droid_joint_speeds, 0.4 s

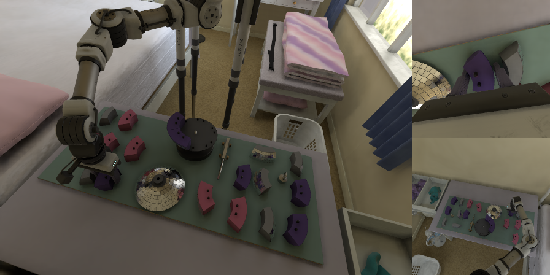R joints 46 90 -106 69 -84 75 21, 851 -137 30, 0 0 -100, 2 -100 0, 53. Torso joints 633. Base. Camera 1068 210 604, -63 -12 -76, -26 96 7

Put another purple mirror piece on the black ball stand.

[0.00, 0.00, 0.00, 0.00, 0.00, 0.00, 0.00, 0.59, 0.000, 0.000, 0.000, 0.000]
